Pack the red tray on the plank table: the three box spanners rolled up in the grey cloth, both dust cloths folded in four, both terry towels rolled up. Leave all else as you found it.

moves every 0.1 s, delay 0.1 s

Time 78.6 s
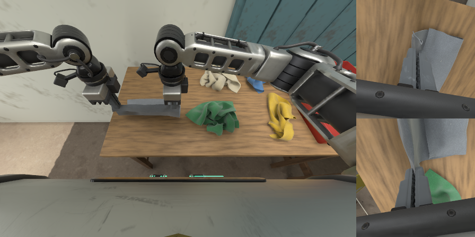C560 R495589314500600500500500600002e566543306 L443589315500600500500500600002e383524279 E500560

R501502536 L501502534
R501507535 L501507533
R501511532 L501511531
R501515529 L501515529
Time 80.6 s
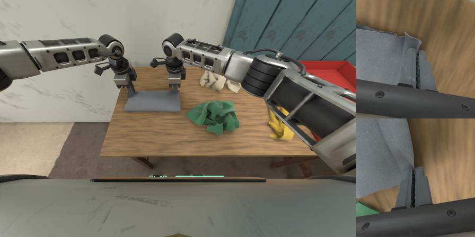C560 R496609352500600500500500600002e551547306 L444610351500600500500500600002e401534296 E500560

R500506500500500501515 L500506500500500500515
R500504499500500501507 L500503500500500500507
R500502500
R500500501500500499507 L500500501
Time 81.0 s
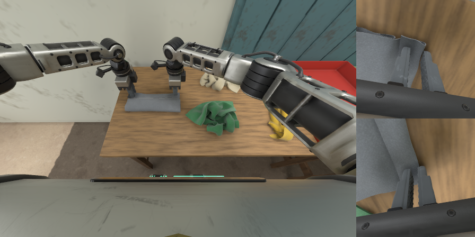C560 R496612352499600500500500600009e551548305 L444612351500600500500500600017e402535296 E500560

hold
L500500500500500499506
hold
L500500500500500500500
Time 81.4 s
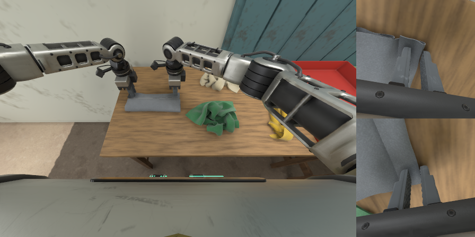C560 R496612352500600500500500600016e551548305 L444612351500600500500500600016e402535296 E500560

L500499500
R500494500 L500494501
R499488500500500500496e502492503 L501489501500500500496
R497485498e503490503 L504485497
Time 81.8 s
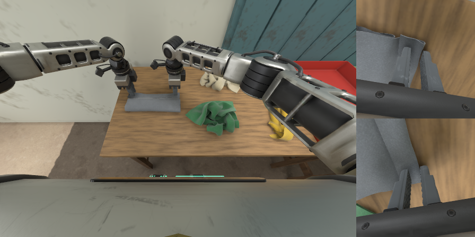C560 R496610352500600500499500600016e551548306 L444611351500600500500500600016e402535296 E500560

R494485493500500500494 L507485493500500500495
R488488486 L512487488
R485491481499500500495 L516491484500500500495e499493500
R490496481 L512497483e498495499
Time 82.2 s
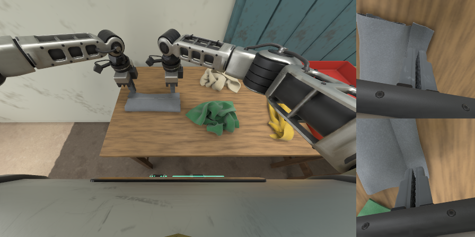C560 R493605349500600500500500600003e552545307 L447605348500600500500500600003e400532296 E500560

R497500485500500500500 L504501485e495497497
R501503492 L500502491
R500501497
hold
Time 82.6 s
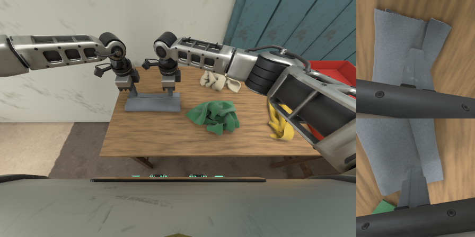C560 R491604343500600500500500600000e553545306 L450604342500600500500500600000e399530295 E500560

hold
R501500504504500501517 L497501505503500500517
R504501509508500501533 L494501509507500500533
R506501511509500500500 L493501510509500500500
R505500510509500500518 L493501510510500500517
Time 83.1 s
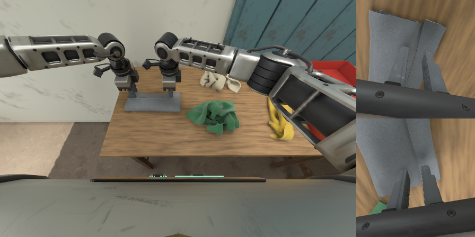C560 R492605344500600506499494600032e555546306 L449605344500600505500495600033e398530294 E500560

R505500510509500500500 L493501510510500500500
R505501510509500500500 L494501510509500500500
R503507507506500500500 L496506507
R501513504 L498513504502500500500
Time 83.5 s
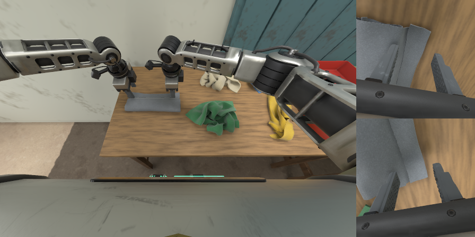C560 R494605349500598519499481598050e558546306 L446605349500598519500481598050e395531292 E500560

R500515502 L500515502
R500512502 L500512501
R500508504 L500507504
R500505506 L500505506
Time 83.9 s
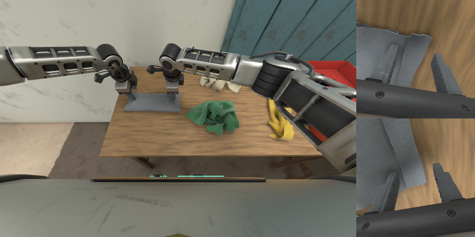C560 R494610350500598521500479598050e558548306 L446610350500598520500480598050e396533292 E500560

R500503508 L500503508
R500501509 L500502509
R500500509 L500501510
R500500510 L500501510
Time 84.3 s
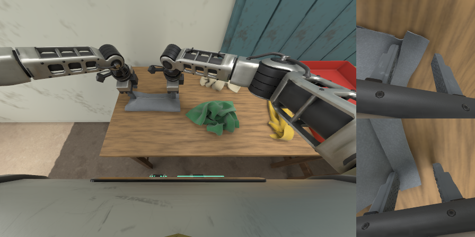C560 R494612353500598520499480598050e556548306 L446612353500598520500480598050e397534293 E500560

R500500511 L500500511
R499500512 L500500512
R500500512 L500500513
R500500513 L500500513
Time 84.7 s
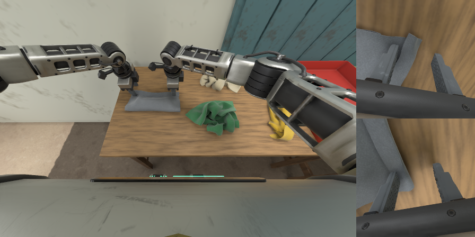C560 R494612358500598520500480598050e553548306 L445612358500598520500480598050e400535295 E500560

R500500513 L500499512
R500500513 L500499513
R499499513 L500499513
R500498513 L500499512
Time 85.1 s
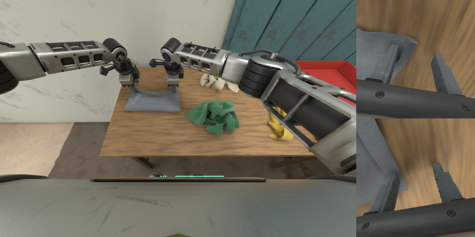C560 R494612363500598520499480598050e549547306 L446612363500598520500480598050e404535297 E500560

R500497511 L500497511
R500495509 L499494510
R499489506 L500489507
R500485503 L500485503
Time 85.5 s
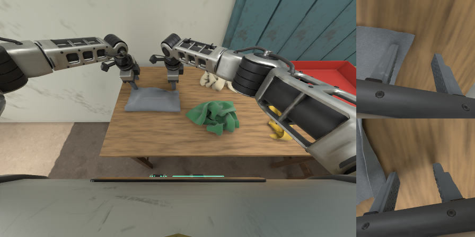C560 R494610368499598520499480598050e544546306 L445610368500598520500480598050e407535299 E500560

R501489501 L500489501
R501496500 L500496500
hold
hold
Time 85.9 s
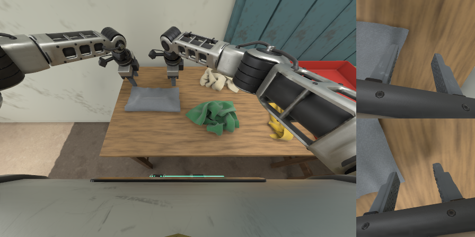C560 R494606369500598521499479598050e545544306 L445606369500598520500480598050e406534300 E500560

R500500500
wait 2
R498496490497500500506 L493485496498500500500
R495491480495500500513e507494503 L486471491496500500500
R492489475495500500500 L478468486495500500500
R489491474495500499507 L474475483494500501500
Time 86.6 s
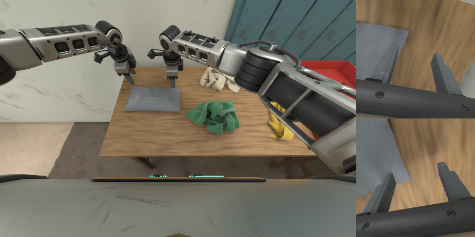C560 R493605365499599517500483599063e546543307 L443600367500598518500482598050e404531298 E500560

R486494475495500500500 L470479482494500500500
R482496475496500500507 L468481481495500500500
R481498476496500500500 L466483480495500500500
R480499476496500500507 L467485480494500500500
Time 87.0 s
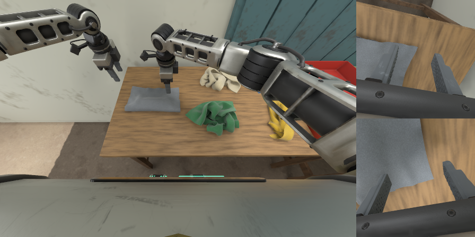C560 R487602354500599511500489599077e547542307 L430591359500599510500490599050e395526292 E500560

R480500477495500500500 L467487480494500500500
R481501477495500500507 L466488480495500500500
R480502478496500500500 L465489480496500500500
R480504478497500500503 L468490481497500501500e485494480
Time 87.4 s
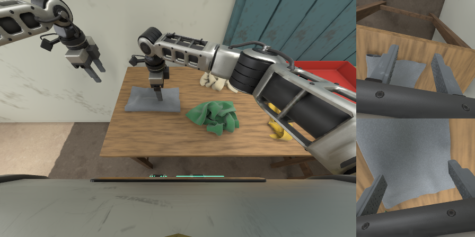C560 R479602344500600504500496600091e542544306 L416585351500600503500497600050e387524284 E500560

R481508479497500500500 L480494488e491494487
R484512482498500500500 L493499496499500500500
R490517490
R496518497
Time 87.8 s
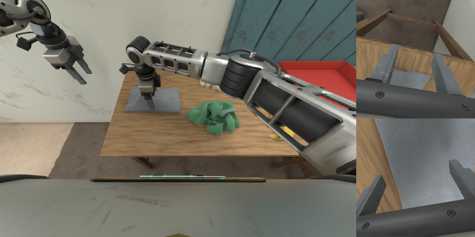C560 R471605335500600500500500600094e536546304 L407582346500600500500500600050e382522278 E500560

R500517500
R500513500 L500500500
R500509500
R500507500
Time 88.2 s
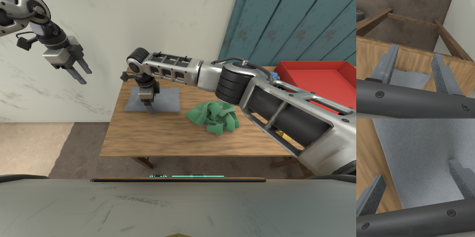C560 R470612334500600500500500600094e534549302 L407582346500600500500500600050e382522278 E500560

hold
hold
hold
R501500500500500500496
